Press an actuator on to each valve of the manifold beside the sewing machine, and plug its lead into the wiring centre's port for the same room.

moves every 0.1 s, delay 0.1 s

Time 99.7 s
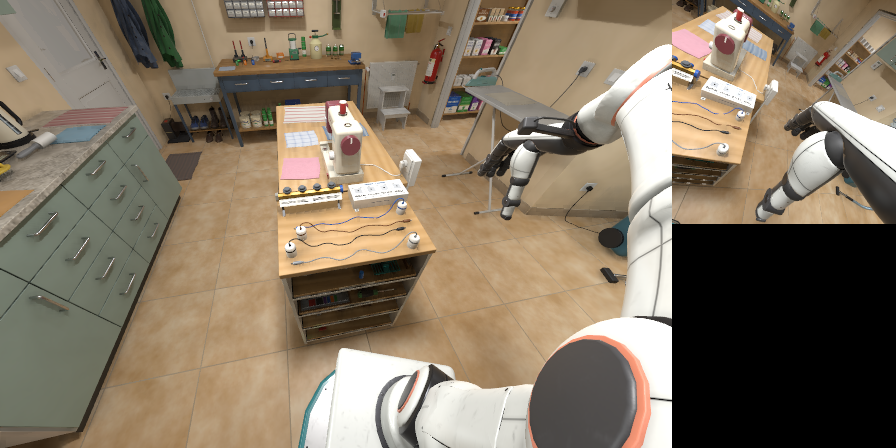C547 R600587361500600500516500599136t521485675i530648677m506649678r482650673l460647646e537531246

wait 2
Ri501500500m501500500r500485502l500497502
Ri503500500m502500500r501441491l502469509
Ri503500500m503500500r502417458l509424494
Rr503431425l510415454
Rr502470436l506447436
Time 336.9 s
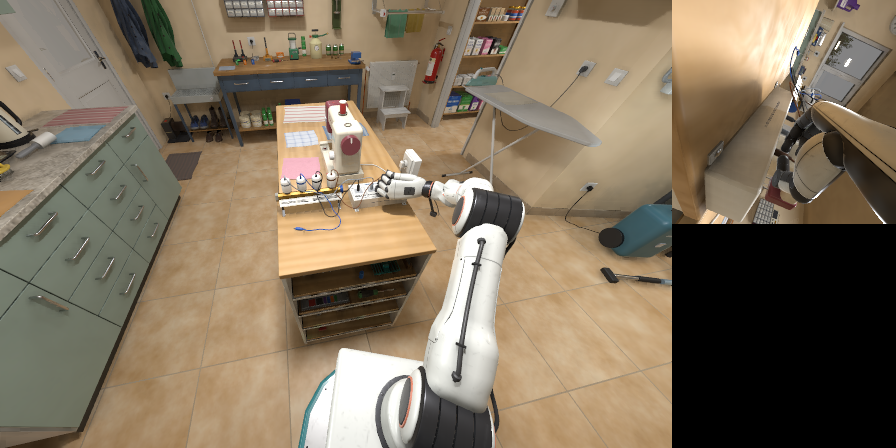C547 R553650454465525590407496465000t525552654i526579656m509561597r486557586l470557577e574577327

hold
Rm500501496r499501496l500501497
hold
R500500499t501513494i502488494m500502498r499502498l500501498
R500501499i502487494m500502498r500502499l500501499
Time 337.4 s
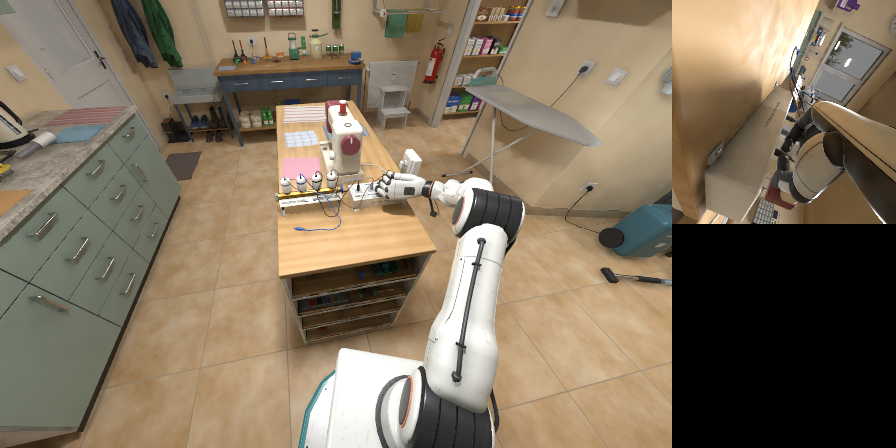C547 R553650454465525590407496465000t525552654i526579656m509562591r486558581l469558573e574577327

R500502499t502514494r500502499
R500503499r500502499
R501504499i503486493
R501505500
R500506500
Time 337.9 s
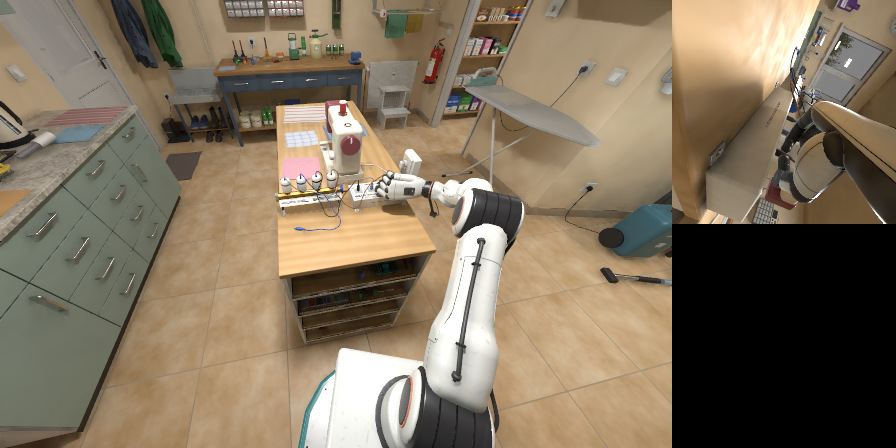C547 R553651454465525590407496465000t524553654i526579656m509564589r486561579l469559572e574578327

R500507500
R501508499
R500508499
R500508499
hold
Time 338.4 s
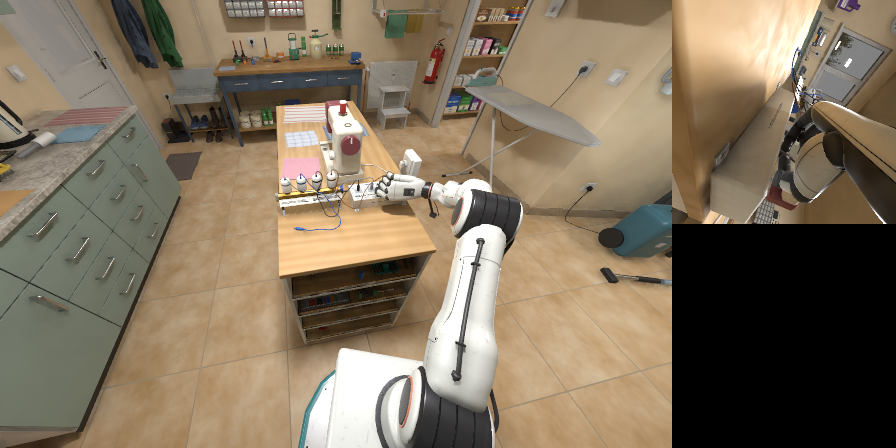C547 R553652455465525590406496465000t523553654i527579657m509564589r486561579l469559572e574579328

R500507499
R500508500
R500508500
hold
hold
hold
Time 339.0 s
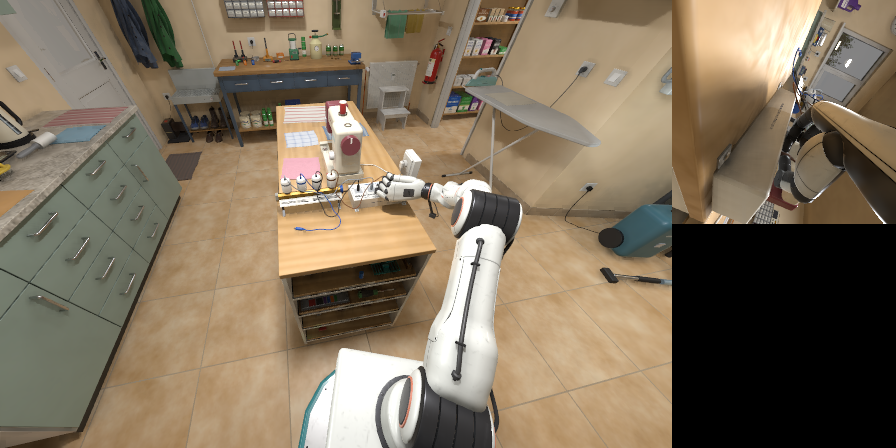C547 R553652455465525590406496465000t522553653i527579657m509564589r486561579l469559572e574579328

R500506500t506512494
R500504500
R500503500
R500503500
R499502499
R499501499
R499500500
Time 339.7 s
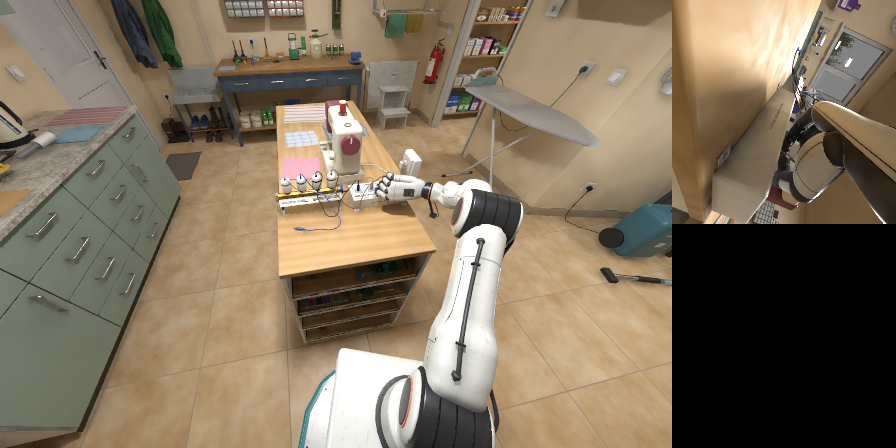C547 R553652454465525590406496465000t524553653i527579657m509564589r486561579l469559572e574578328

R500499500
R500498500
hold
hold
hold
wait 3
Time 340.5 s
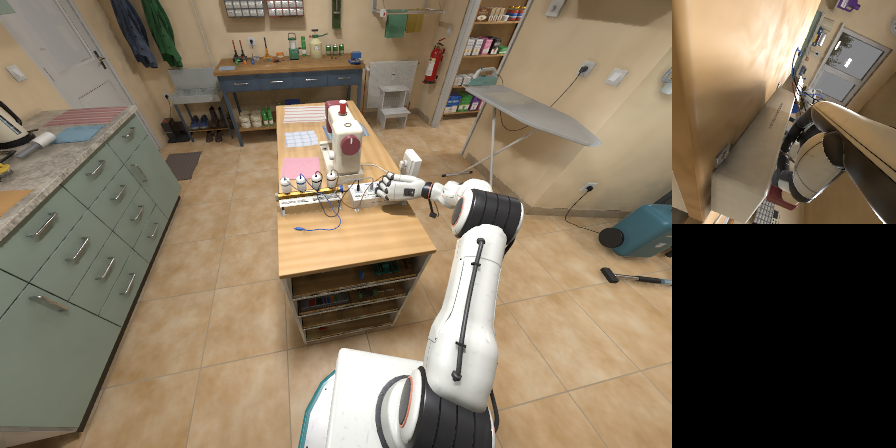C547 R553652454465525590406496465000t525553653i527579657m509564589r486561579l469559572e574578327

hold
hold
R500497500
R499496500
R499496500
hold
R500496500
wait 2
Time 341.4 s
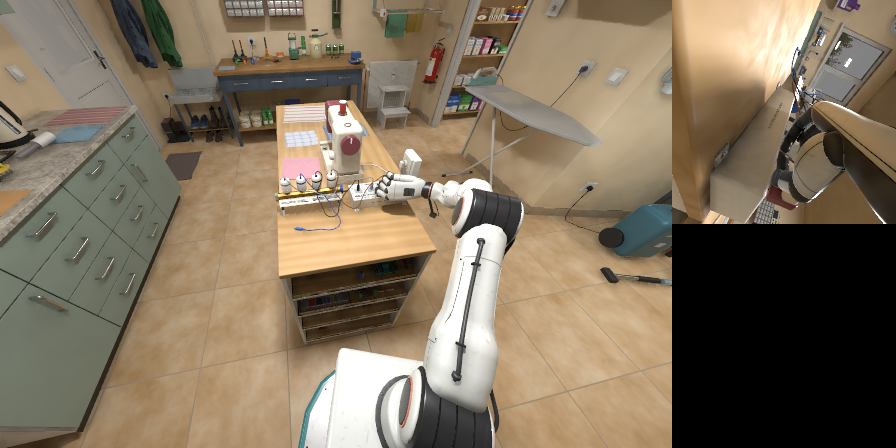C547 R553652454465525590407496465000t526552653i528578657m509564589r486561579l469559572e574578327

hold
R500495499
R500494498
hold
hold
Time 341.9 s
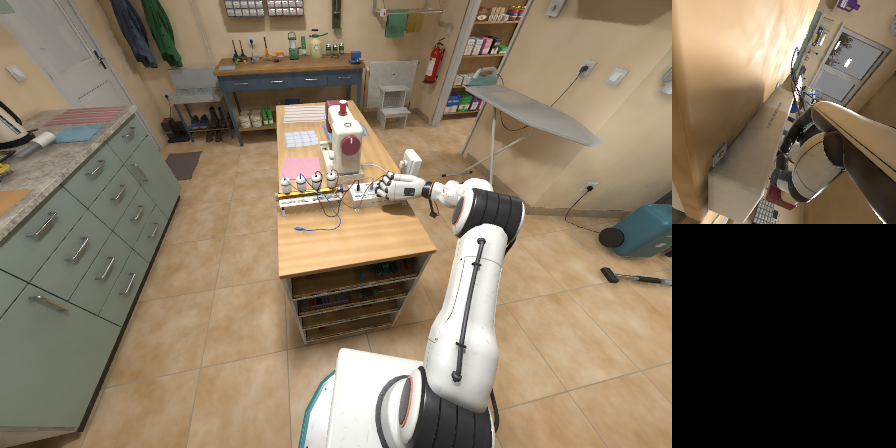C547 R553651454465525590407496465000t528552654i528578656m509564589r486561579l469559572e574577327

hold
hold
hold
R500499499
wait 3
Rt500508496i501492496
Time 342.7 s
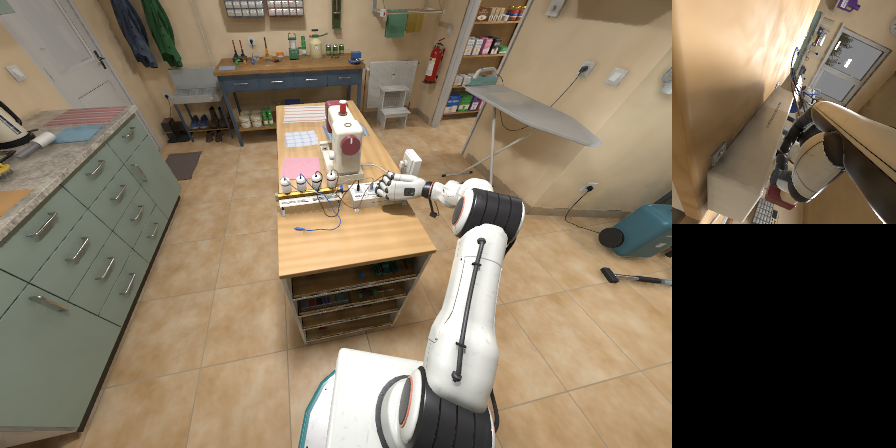C547 R553651454465525590407496465000t528551654i528578656m509564589r486561579l469559572e574577327

Rt500501499i500499499
Rt500499500i500501500
Rt500498500i500501500
Rt500498500i500502500
Rt500497500i500502500
Rt499493500i499510500m500499505r500498503l501498503
Rt498493501i498512500m500499508r500499505l500498505
Rt498496501i498508500m500499508r500496506l501497508
Rt498499500i498502500m500500509r500498508l501498507
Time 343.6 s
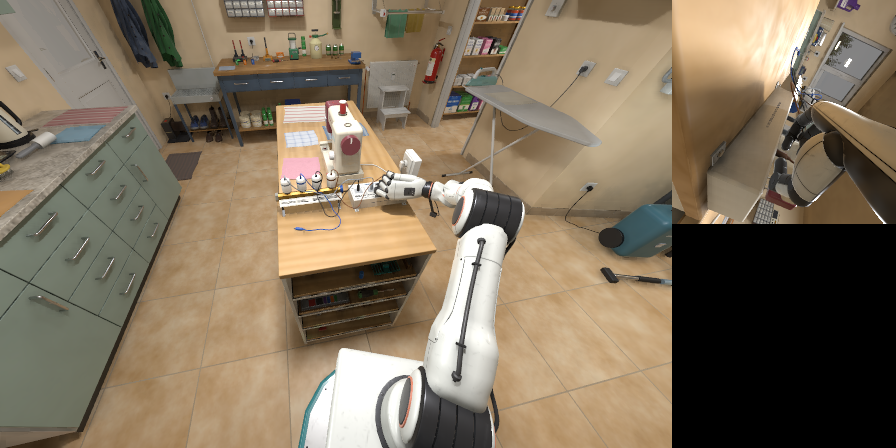C547 R553651454465525590406496465010t527544654i527588656m509563594r486560582l469558575e574577327

Rm499499508r500500505l500500504
Rt499500500r500501505l500500502
Rr500500503l501500503
Rm500500502r500500503l501500502
Rr500499502l501500502
